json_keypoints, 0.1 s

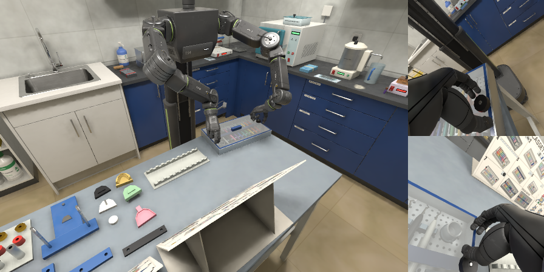R 448 -138 56, 0 0 -100, 89 -46 0, 30, tips 16 22 103, 20 64 106, 5 65 105, -8 34 54, -18 33 49. L 467 162 54, 0 0 -100, 98 22 0, 42, tips 14 -11 104, 20 -66 105, 5 -65 105, -8 -34 55, -18 -33 50. Base. Camera 1023 -655 647, -63 49 -60, 61 79 0
{"right": {"points": [447.3, -138.3, 176.0, 425.6, -126.7, 56.0, 469.7, -149.5, 56.1], "thumb": [16.5, 22.0, 103.3], "index": [20.1, 63.9, 105.5], "middle": [5.2, 64.7, 105.3], "ring": [-8.0, 33.7, 54.3], "little": [-17.9, 32.8, 49.4]}, "left": {"points": [467.3, 162.4, 173.8, 497.2, 169.1, 53.7, 436.8, 155.8, 53.8], "thumb": [14.0, -10.8, 104.4], "index": [19.6, -66.0, 105.0], "middle": [5.4, -64.6, 104.8], "ring": [-8.4, -33.9, 55.3], "little": [-18.0, -33.0, 49.9]}, "base": [0.0, 0.0, 0.000]}

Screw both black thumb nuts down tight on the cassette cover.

{"right": {"points": [443.2, -136.9, 175.6, 405.2, -138.4, 55.8, 480.0, -136.2, 55.4], "thumb": [8.5, -3.0, 102.3], "index": [20.0, 64.7, 105.7], "middle": [5.1, 65.3, 105.5], "ring": [-8.1, 33.8, 56.0], "little": [-17.8, 32.9, 49.6]}, "left": {"points": [466.4, 160.5, 174.3, 495.5, 167.2, 54.3, 437.5, 154.3, 54.2], "thumb": [13.0, -13.8, 104.4], "index": [19.7, -65.5, 105.6], "middle": [5.4, -65.0, 104.8], "ring": [-8.6, -34.0, 55.8], "little": [-17.9, -33.1, 50.2]}, "base": [-0.1, -0.1, 0.000]}
